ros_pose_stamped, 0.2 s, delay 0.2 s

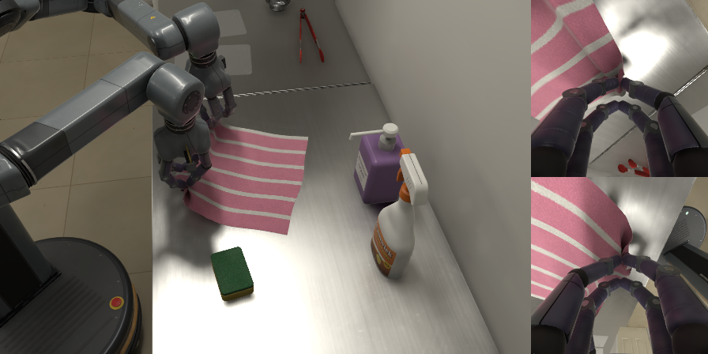R 462 332 961, -14 6 -99, -55 -83 3, 0, tips 22 -4 177, 22 14 177, -22 8 177, -22 -6 177. L 391 517 963, -1 11 -99, -98 18 3, 0, tips 22 9 177, 22 -10 177, -22 -8 177, -22 6 177. Camera 1036 -144 1791, -39 52 -76, 80 59 0
right_pose: {position: {x: 0.4623, y: 0.3322, z: 0.9605}, orientation: {x: -0.954, y: 0.288, z: 0.079, w: 0.010}}
right_gripper: {position: 0.0000}
right_thumb: {thumb_x: 0.0219, thumb_y: -0.0043, thumb_z: 0.1769}
right_index: {index_x: 0.0221, index_y: 0.0143, index_z: 0.1769}
right_middle: {middle_x: -0.0221, middle_y: 0.0078, middle_z: 0.1774}
right_ring: {ring_x: -0.0221, ring_y: -0.0056, ring_z: 0.1774}
left_pose: {position: {x: 0.3906, y: 0.5175, z: 0.9629}, orientation: {x: -0.639, y: 0.767, z: 0.045, w: 0.028}}
left_gripper: {position: 0.0000}
left_thumb: {thumb_x: 0.0216, thumb_y: 0.0091, thumb_z: 0.1770}
left_index: {index_x: 0.0221, index_y: -0.0096, index_z: 0.1768}
left_middle: {middle_x: -0.0221, middle_y: -0.0076, middle_z: 0.1771}
left_ring: {ring_x: -0.0221, ring_y: 0.0059, ring_z: 0.1774}

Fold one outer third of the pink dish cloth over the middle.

right_pose: {position: {x: 0.4217, y: 0.3420, z: 0.9679}, orientation: {x: -0.926, y: 0.370, z: 0.077, w: 0.017}}
right_thumb: {thumb_x: 0.0219, thumb_y: 0.0087, thumb_z: 0.1699}
right_index: {index_x: 0.0221, index_y: -0.0047, index_z: 0.1689}
right_middle: {middle_x: -0.0221, middle_y: -0.0122, middle_z: 0.1674}
right_ring: {ring_x: -0.0221, ring_y: 0.0147, ring_z: 0.1672}
left_pose: {position: {x: 0.3840, y: 0.5366, z: 0.9679}, orientation: {x: -0.570, y: 0.820, z: 0.046, w: 0.033}}
left_gripper: {position: 0.0005}
left_thumb: {thumb_x: 0.0216, thumb_y: -0.0059, thumb_z: 0.1700}
left_index: {index_x: 0.0221, index_y: 0.0095, index_z: 0.1677}
left_middle: {middle_x: -0.0221, middle_y: 0.0108, middle_z: 0.1681}
left_ring: {ring_x: -0.0221, ring_y: -0.0141, ring_z: 0.1674}
